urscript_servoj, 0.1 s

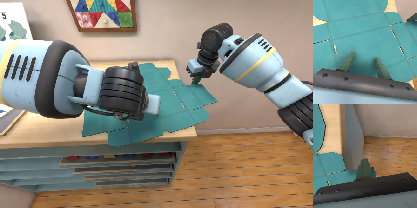R joints 112 26 -60 72 66 -98 23, 676 -200 846, 20 6 -98, 26 -97 0, 0. L joints 140 22 -101 119 -116 75 -92, 517 16 868, 56 -15 -82, -26 -97 0, 60. Torso joints 277. Base. Head -3 46. Camera 232 -4 1179, 70 -4 -72, -5 -100 0
servoj([1.9598, 0.4603, -1.0440, 1.2592, 1.1504, -1.7103, 0.4077]) # right
rq_move(255) # right
servoj([2.4482, 0.3910, -1.7593, 2.0773, -2.0241, 1.3059, -1.6089]) # left
rq_move(117) # left
set_torso([0.277])
set_base([0.000, 0.000, 0.0000])
set_head([-0.0508, 0.8001])

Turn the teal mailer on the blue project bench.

servoj([1.9312, 0.5145, -1.0281, 1.3629, 1.1480, -1.7384, 0.5131]) # right
servoj([2.4391, 0.3891, -1.7665, 2.0698, -2.0258, 1.3010, -1.6098]) # left
set_base([0.000, 0.000, 0.0001])
